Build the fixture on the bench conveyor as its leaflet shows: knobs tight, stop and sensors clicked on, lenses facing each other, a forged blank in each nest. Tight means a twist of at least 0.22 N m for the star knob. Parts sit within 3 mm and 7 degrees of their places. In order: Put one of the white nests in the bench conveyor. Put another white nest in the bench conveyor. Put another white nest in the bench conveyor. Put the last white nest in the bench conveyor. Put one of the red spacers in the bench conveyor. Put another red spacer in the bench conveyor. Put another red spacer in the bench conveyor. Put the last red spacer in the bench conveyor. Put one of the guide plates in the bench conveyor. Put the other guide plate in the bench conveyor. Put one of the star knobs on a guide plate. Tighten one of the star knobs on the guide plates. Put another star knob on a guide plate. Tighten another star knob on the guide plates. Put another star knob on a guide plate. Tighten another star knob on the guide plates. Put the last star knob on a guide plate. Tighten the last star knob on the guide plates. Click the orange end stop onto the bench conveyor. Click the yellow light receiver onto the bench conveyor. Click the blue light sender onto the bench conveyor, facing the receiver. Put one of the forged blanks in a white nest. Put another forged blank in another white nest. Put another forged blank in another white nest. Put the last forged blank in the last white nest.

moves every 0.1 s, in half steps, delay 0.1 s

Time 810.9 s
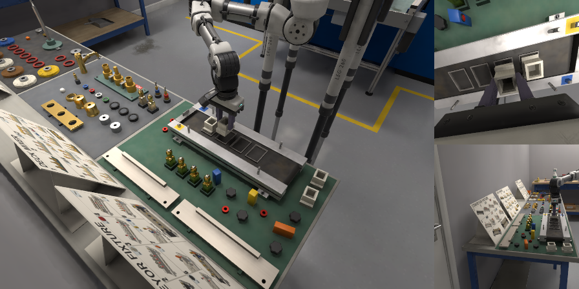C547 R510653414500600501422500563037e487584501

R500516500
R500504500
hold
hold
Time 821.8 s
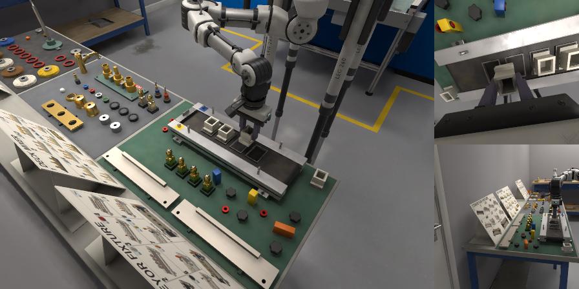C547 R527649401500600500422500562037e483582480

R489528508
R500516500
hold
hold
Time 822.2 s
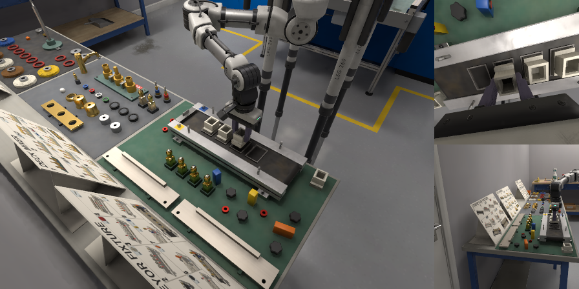C547 R523656404500600500422500562037e484585485

hold
R500502497
R500506497
R500510497
R502514499
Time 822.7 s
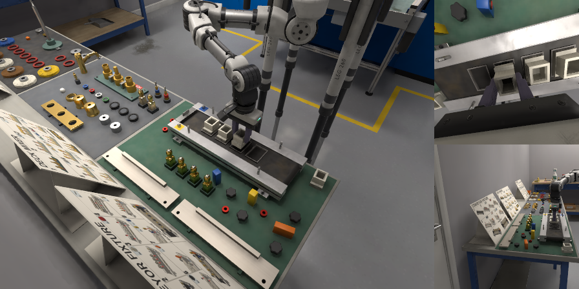C547 R523656404500600500422500562037e484586485

R502516499
R500516500
R500512500
R501508502
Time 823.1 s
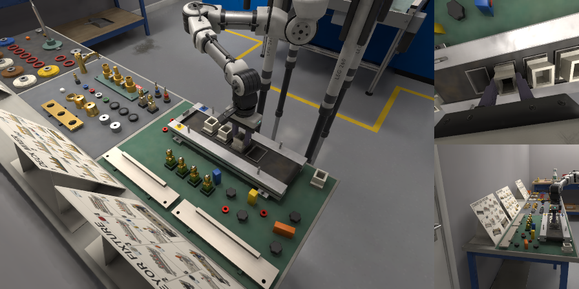C547 R523659403500600500422500562037e484588484

hold
hold
R500502500500500500514
R500502500500500500513
hold
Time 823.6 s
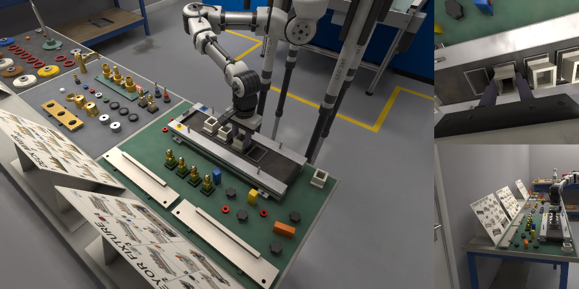C547 R523660403500600500422500562037e484588484

hold
R500500500
hold
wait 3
R500482500
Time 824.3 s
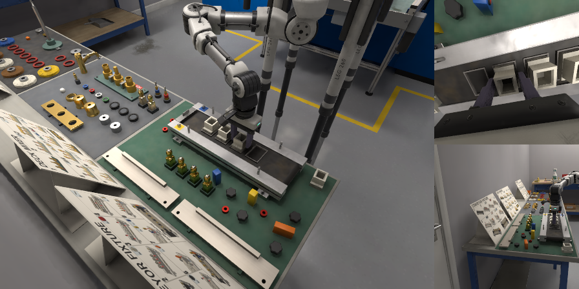C547 R523661403500600500422500562050e484588484

R502464499
R511452494
R526448488502500499505e497470477
R549460478e496474452
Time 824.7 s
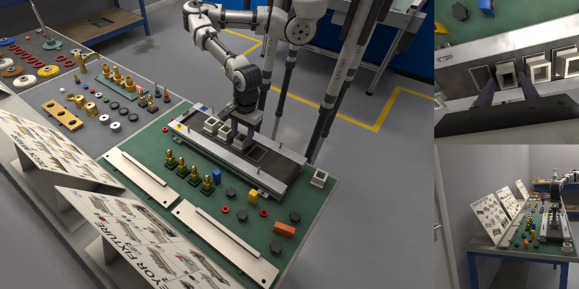C547 R524654403500600500422500562050e484586484

R567476472500500500503e499486430
R576494467500498500500e501498419
R579502465
R579510465500496500500
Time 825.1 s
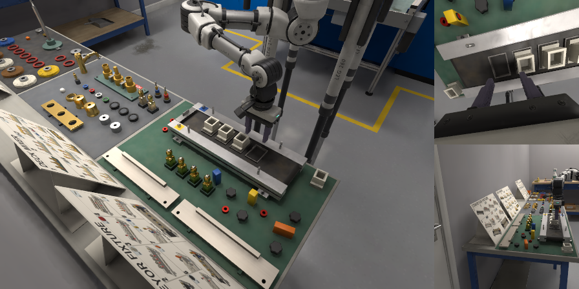C547 R537648397500600500421500562055e483582470

R577510466
R575508466500496500500
R575508466499496498503e526504412
R576508465e529504413
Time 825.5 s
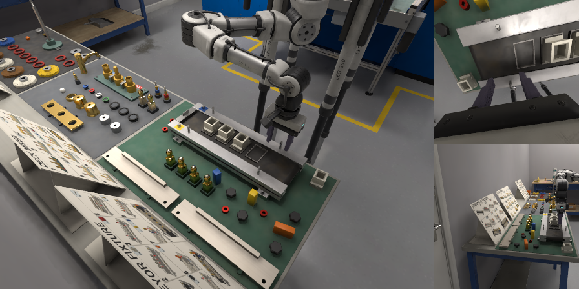C547 R553650390499600501420499560053e486584450

R577508466500496500504e535506413
R577508466500496500500e540506414
R576510465500496500505e544508419
R573512464
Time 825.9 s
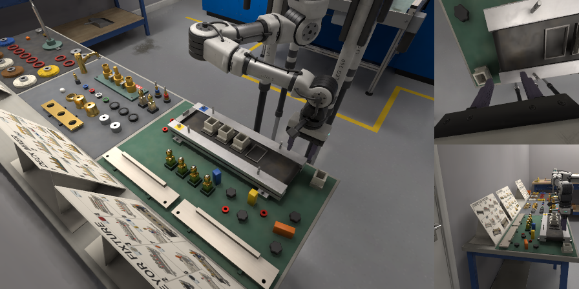C547 R570652383499600501418499558057e494585431

R569524468499498498500
R555532473499498498500
R541542481
R521540491500498500500
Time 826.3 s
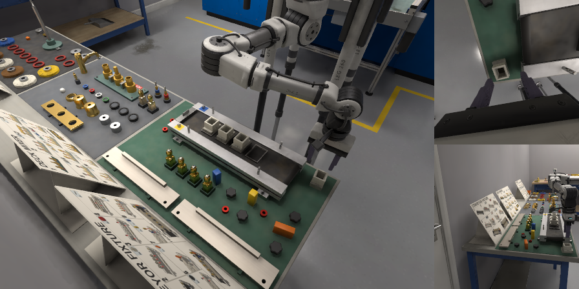C547 R584657375500600500417500556058e504588416

R506530498
R500516500
hold
hold
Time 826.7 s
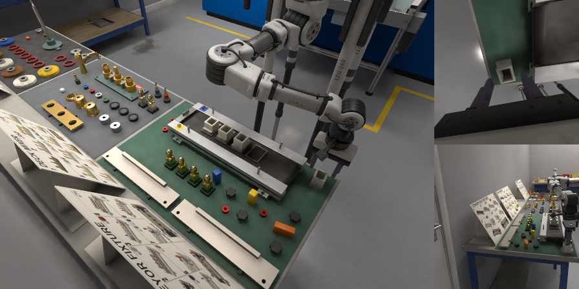C547 R587663374500600501417499556058e506592413

hold
R500514500500498500500
R500526500500494500500
R502534499
R502534499500496500500
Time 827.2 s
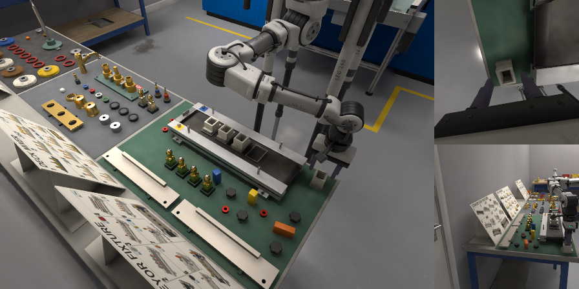C547 R587666374500600500416500554058e506594413

R499534498
R499530498
R502518499
R502506499
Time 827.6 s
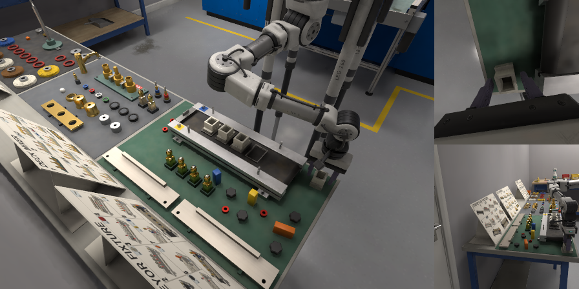C547 R587673374500600501415499553058e507598413

hold
hold
R498500501500500500460
R498500501500500500460
R500500500500500500460
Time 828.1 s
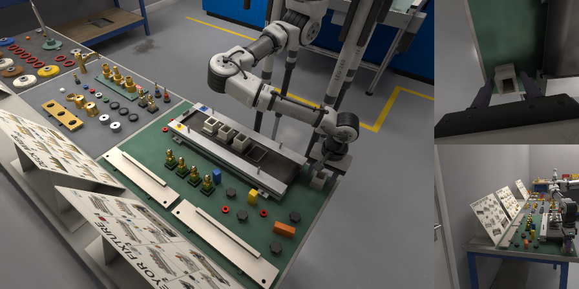C547 R587674374500600501415500553058e507599413

R500500500500500500460
R500500500500500500462
hold
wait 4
R500480500e497484500
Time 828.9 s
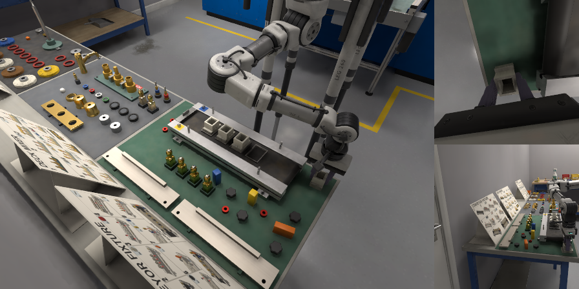C547 R587674374500600500415500553037e507599413

R499460498e496472501
R498436501e494466505
R497420502e492458506
R485422504500504500500e485458514
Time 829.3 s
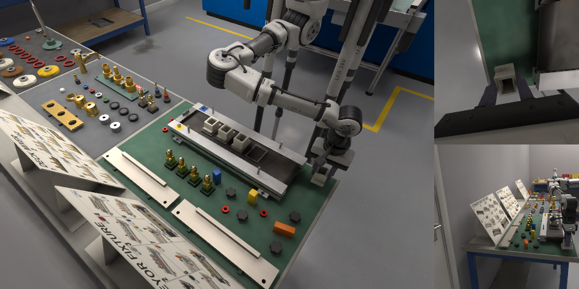C547 R587666374500600500415500553037e506594414

R472432506500506500500
R453442508500508500500
R441454515500508500500
R429470522500508500500e457482566
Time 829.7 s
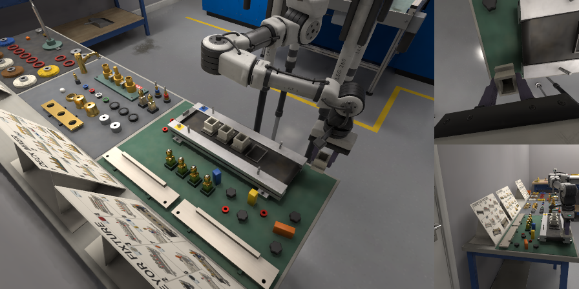C547 R581651375500600500417500556037e501586419

R420486531e455488577
R416496531500504500500e457494586
R419498532e461498587
R419498532503504500500e466500584
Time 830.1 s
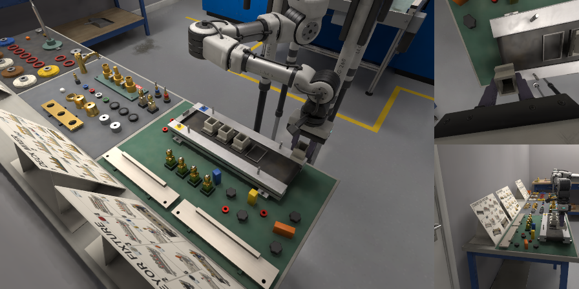C547 R564647381500600499420500559037e492584436

R417500530501504502500e470498586
R419508529500504500500e477502585
R422514529500504500500e483508581
R433522531e489510571
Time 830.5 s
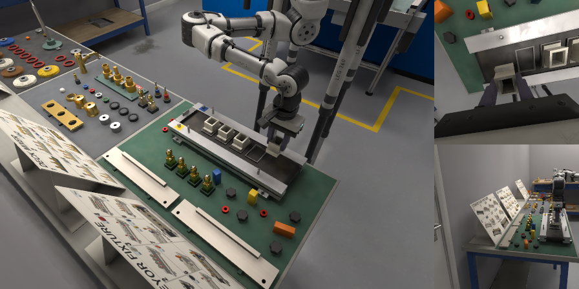C547 R547648388500600500421500562037e485584454

R450534533
R473536521
R492530506
R500518500
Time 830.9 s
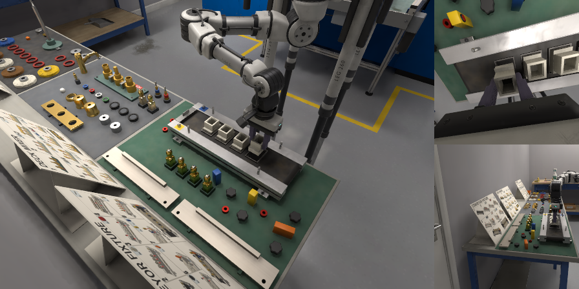C547 R536654394500600500422500562037e483587467

hold
R500500500
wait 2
R499502498
R499504498
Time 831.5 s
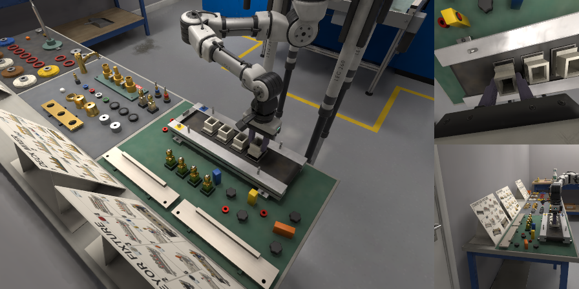C547 R536656394500600500422500562037e483589467

R499510498
R499512498
R499514498
R500514500
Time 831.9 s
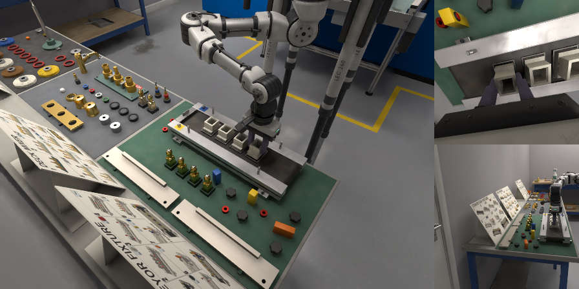C547 R536658393500600500422500562037e483590467

R502512499
R502508499
hold
hold
